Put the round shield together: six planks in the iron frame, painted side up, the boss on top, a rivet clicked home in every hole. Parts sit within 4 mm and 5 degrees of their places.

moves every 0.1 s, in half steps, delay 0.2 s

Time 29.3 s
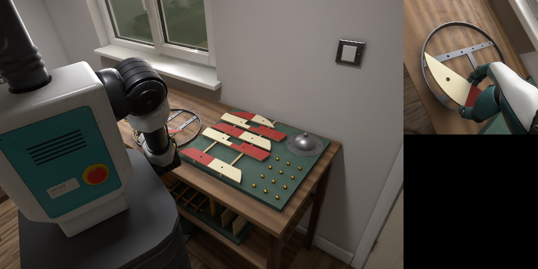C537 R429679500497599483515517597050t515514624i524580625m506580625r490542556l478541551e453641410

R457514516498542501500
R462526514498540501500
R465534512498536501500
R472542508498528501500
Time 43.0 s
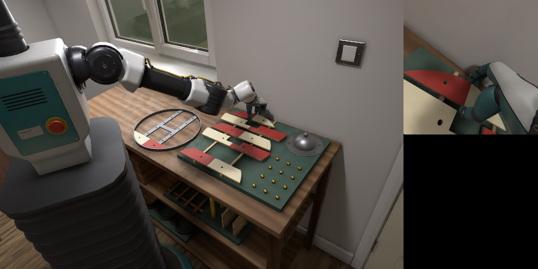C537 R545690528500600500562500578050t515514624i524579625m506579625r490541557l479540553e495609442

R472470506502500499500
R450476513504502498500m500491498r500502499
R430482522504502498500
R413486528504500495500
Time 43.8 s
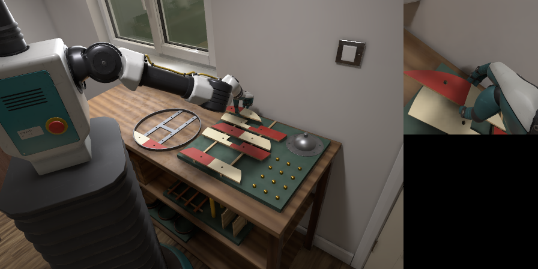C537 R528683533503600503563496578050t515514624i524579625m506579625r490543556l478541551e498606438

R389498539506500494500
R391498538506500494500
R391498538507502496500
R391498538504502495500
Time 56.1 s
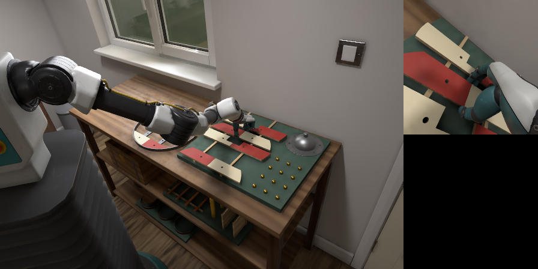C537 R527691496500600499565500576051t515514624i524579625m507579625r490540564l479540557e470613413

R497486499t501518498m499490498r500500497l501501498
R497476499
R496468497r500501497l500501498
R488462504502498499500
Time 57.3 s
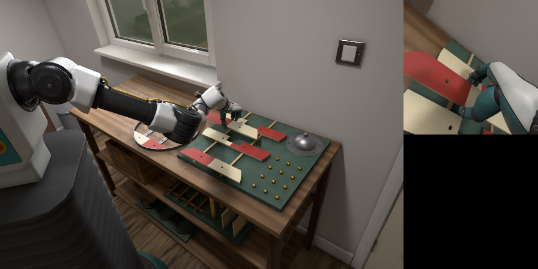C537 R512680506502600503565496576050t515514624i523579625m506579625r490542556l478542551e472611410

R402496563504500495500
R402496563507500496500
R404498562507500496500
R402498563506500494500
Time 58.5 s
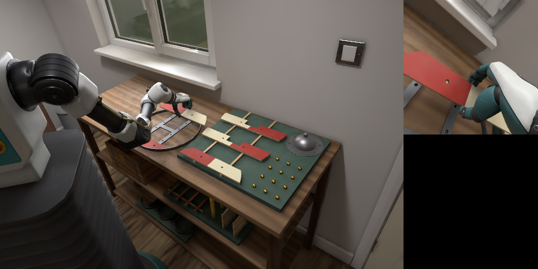C537 R459683542511599512565484575050t515514624i523579625m506579625r490543556l478542550e425635439

R481518508
hold
hold
R501496497
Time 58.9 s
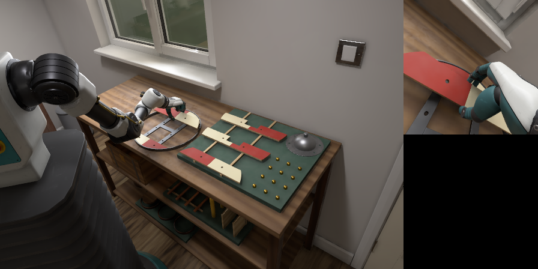C537 R449691548512598514564481575050t515514624i523579625m506579625r490543556l478542550e417633445

hold
hold
hold
hold
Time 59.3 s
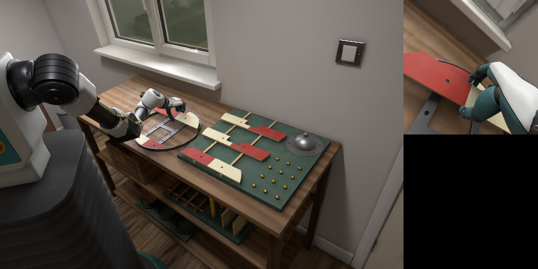C537 R449691548512598514564481574050t515514624i523579625m506579625r490543556l478542550e417633445

R500496496
R502496495
hold
hold
hold
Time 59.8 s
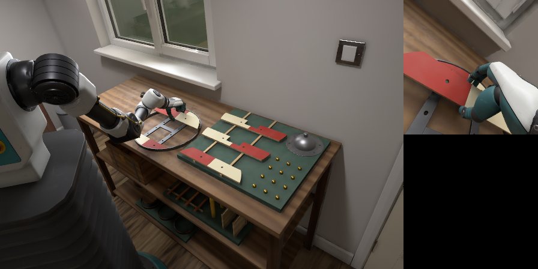C537 R450691548512598514564481574050t515514624i523579625m506579625r490543556l478542550e417633444

R496502497
R494510497499500498500
R494516497
R495516498
R499512498
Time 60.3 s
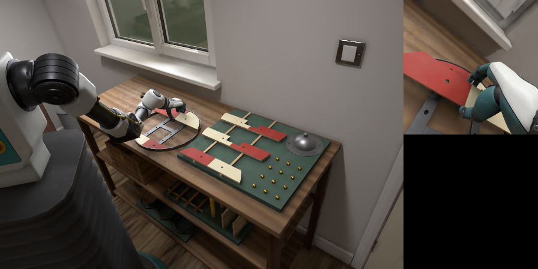C537 R450692548512598514564481574050t515514624i523579625m506579625r490543556l478542550e417633444

R500508500
hold
hold
hold
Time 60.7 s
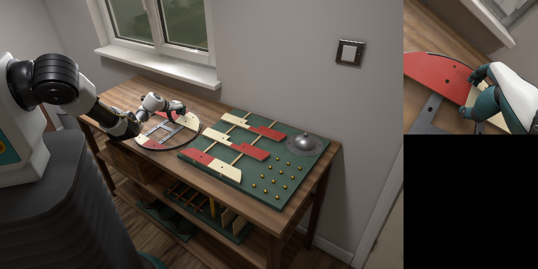C537 R449696548513598514564481575050t515514624i523579625m506579625r490543556l478542550e416633446

R499496498t500514498i500494499m500493498
Rt500505500i500498500m500497500
Rt500499500i500501500m500501500
Rt500497500i500503500m500503500
Rt500496500i500504500m500504500
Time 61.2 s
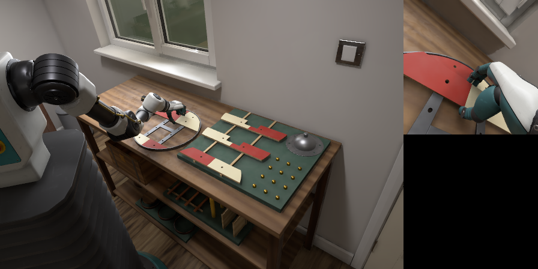C537 R449696548513598514564481575052t515513624i524580625m506579625r490543556l478542550e416632446

hold
Rt500499500r500499502l500499501
Rr500498506l501498505
Rr500499504l500498504
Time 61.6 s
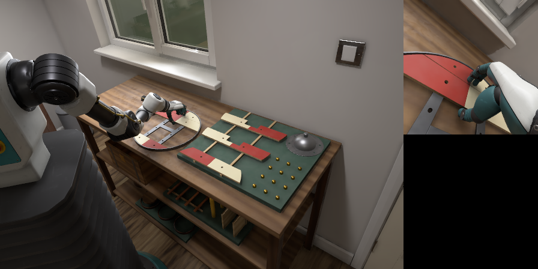C537 R449696548513598514564481575060t515509624i524583625m506583625r490543556l478542550e416632446

Rr500497504l500498505
Rr500498504l500500503
Rl500500503
hold
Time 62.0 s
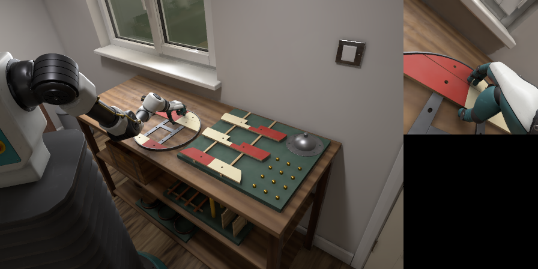C537 R449696548513598514564481575059t515509624i524584625m506584625r490540562l478539556e416632446

Rr500500502
R499484498t500501500r500501502l501500501
R499460498
R502446495500496500500
R504450486500490500500l500499501
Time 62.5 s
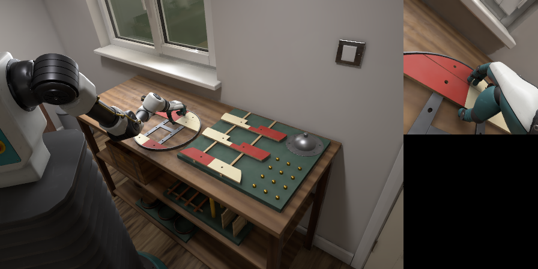C537 R449696548513598514564481575059t515509624i524584625m506584625r490540566l478540558e416632446

R508464477498482501500
R511472469498474501500
R516478462498466501500
R518484457498460501500
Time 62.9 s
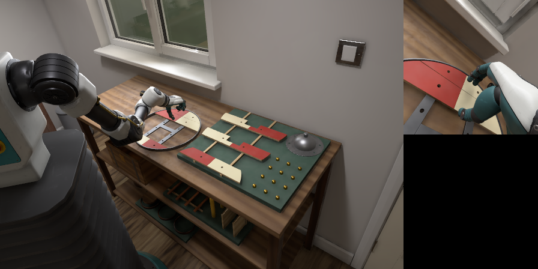C537 R450687546512598514560481578059t515510624i524584625m506584625r490540566l478539560e420635441

R520488453498456501500
R520492453498456501500
R520496453498456501500
R518496454496456502500
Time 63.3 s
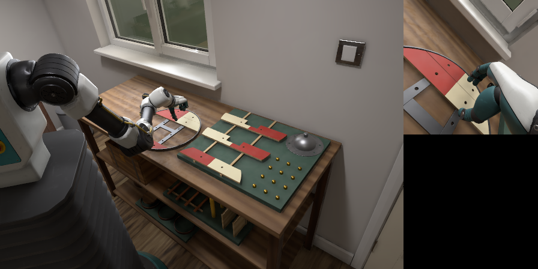C537 R454685539508599515538483591059t515510624i524584625m506584625r490540566l478539560e431637429

R518496454496456502500
R518496454496456502500
R518496454498456501500
R520496453498456501500
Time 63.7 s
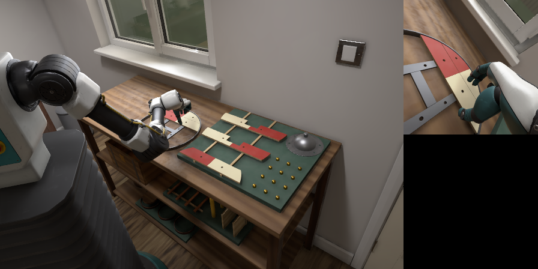C537 R458684530503599515510485598059t515510624i524584625m506584625r490540566l478539560e446634419

R521496455498456501500
R519496456496456500500
R521498455496456500500
R521498455496458500500
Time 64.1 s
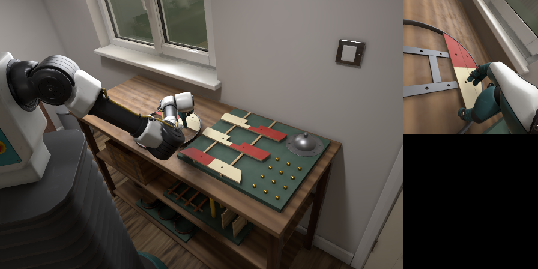C537 R461684521498599514481486597059t515510624i524584625m506584625r490540566l478539560e460625413

R521498455497458499500
R519496456497456499500
R518496454497456499500
R519496456497456499500
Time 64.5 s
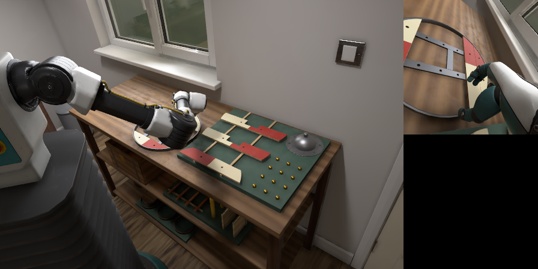C537 R465684513496599511454488588059t515510624i524584625m506584625r490540566l478539560e470614412

R519496456497456499500
R518496457497456499500
R517496455497456499500
R518496454496456497500
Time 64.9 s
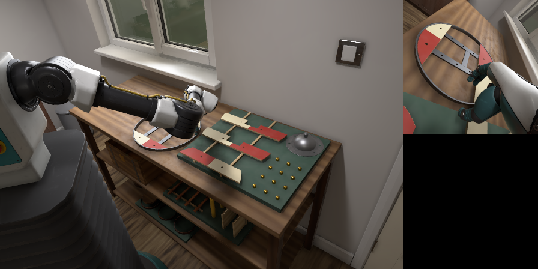C537 R469684504494599508430490571059t515510624i524584625m506584625r490540566l478539560e475607413

R518496454496456497500
R518496454496456497500
R517496455497456499500
R517496455498458496500
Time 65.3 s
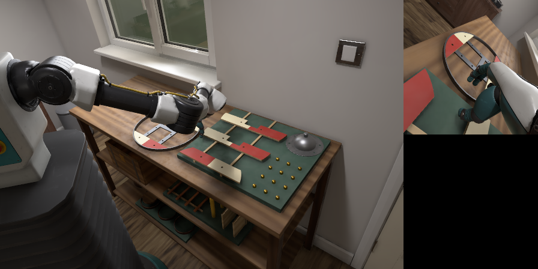C537 R473684495493600505413492548059t515510624i524584625m506584625r490540566l478539560e476605416

R517496455498456496500
R517496455498456496500
R517496455499456498500
R518496454498456496500
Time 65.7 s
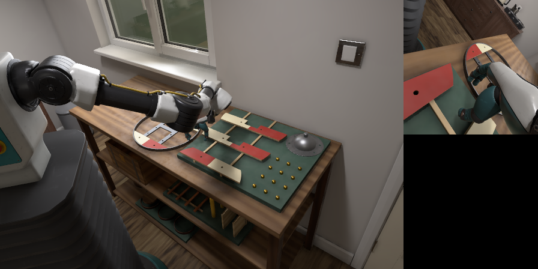C537 R477684486494600502402494521059t515510624i524584625m506584625r490540566l478539560e475605418

R518496454498458496500
R516496453500458496500
R516498453501456497500
R516496453501456497500
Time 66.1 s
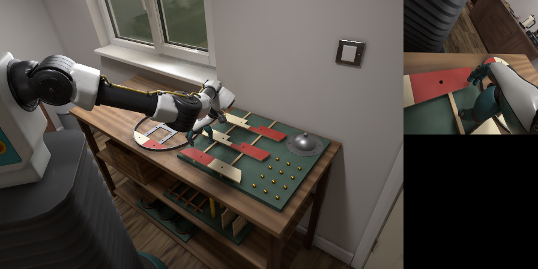C537 R481684478495600500400495492059t515510624i524584625m506584625r490540566l478539560e474605419

R517496455499456498500
R518496452498456496500
R517496455500456496500
R516496453501458497500
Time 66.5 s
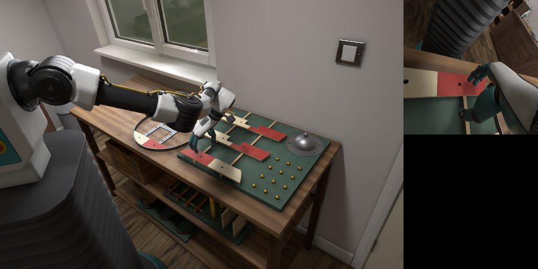C537 R485684469497600500407497463059t515510624i524584625m506584625r490540566l478539560e475605417

R515496456501458497500
R514496458501462497500
R513496466501468497500
R508496473500476500500
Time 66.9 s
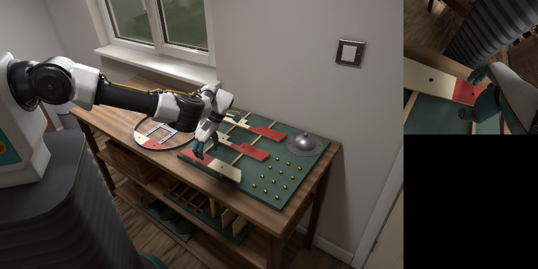C537 R488684461499600499419499441059t515510624i524584625m506584625r490540566l478539560e477603414

R504494482500484500500
hold
hold
hold
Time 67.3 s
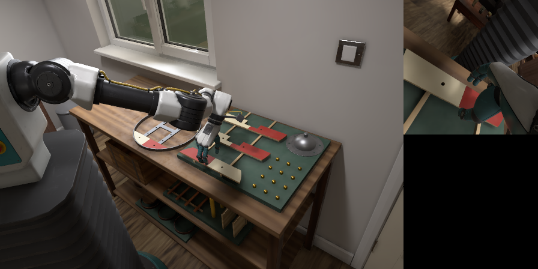C537 R491684455499600500434500425059t515510624i524584625m506584625r490540566l478539560e479600411

hold
hold
hold
R496498500
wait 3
